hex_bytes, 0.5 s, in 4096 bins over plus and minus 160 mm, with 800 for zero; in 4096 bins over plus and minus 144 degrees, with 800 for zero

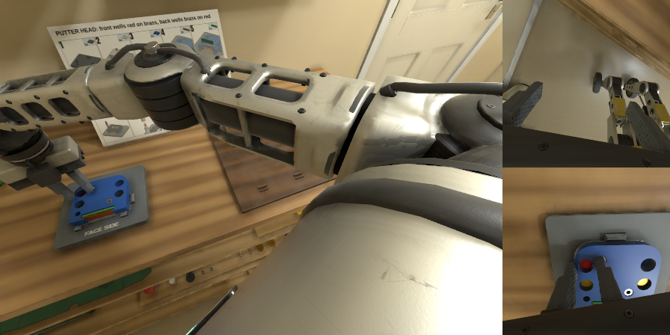R -385 386 248, 0 100 0, 84 0 54, 26. L -434 210 -117, 0 100 0, 77 0 64, 110. Base. Head -44 51. Camera 434, 0 78 63, 100 0 0

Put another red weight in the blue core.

7DF865753800800800C73800800800800800800000800800800800800
